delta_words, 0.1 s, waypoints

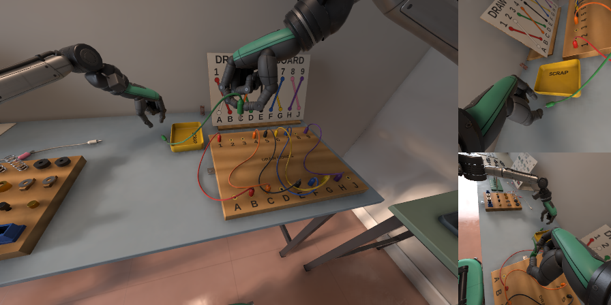R 28 140 266, -15 95 -27, -86 1 50, 2, tips 19 33 107, 18 56 109, 6 45 62, -10 43 56, -22 41 51. L -231 290 445, 0 100 1, -65 1 -76, 12, tips 15 -27 124, 15 -66 125, 6 -43 74, -10 -40 66, -22 -39 59. Base. Camera 1165, 4 69 73, 100 -6 0

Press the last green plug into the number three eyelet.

R up 1 away 1 close 2t500507496i503489492m500500500r500500500l500500500 L right 5 down 40 away 5 cw 9 open 1t501500499i500501501m500499500r500500500l501500499 B500500500
